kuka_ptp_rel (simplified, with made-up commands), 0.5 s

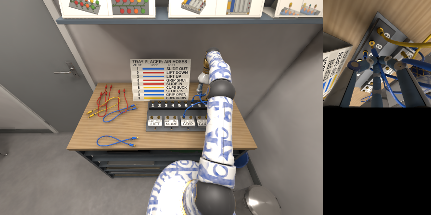R joints 12 62 4 39 -3 91 166, 639 -112 135, -19 4 -98, -98 -7 18, 5, tips 0 -9 147, 10 7 149, -10 5 148. Torso joints 594. Base. Head 0 50. Camera 17 151 734, 64 0 -77, 0 -100 0

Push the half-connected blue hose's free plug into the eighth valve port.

PTP_REL {A1 0.18, A2 -0.34, A3 -0.09, A4 1.01, A5 0.13, A6 -0.63, A7 0.31}
GRIP(0.0)
SET_thumb({thumb_x 0.0, thumb_y -4.4, thumb_z 0.3})
